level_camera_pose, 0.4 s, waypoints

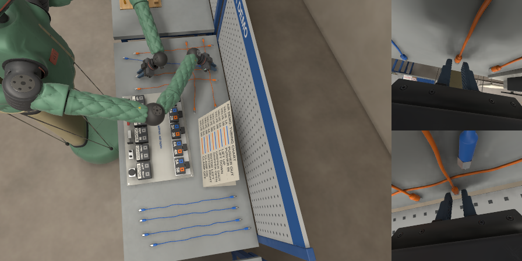R 210 1422 925, 71 71 6, -8 0 100, 21. L -283 1419 853, -70 71 -10, 14 0 -99, 21. Base. Camera 2295, 6 95 32, 100 -6 0
R553855481571571506492500600021 L429855463430571490514500401021 B500500500

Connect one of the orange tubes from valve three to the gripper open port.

R553857481571570506492500600021 L429857463430571490514500401021
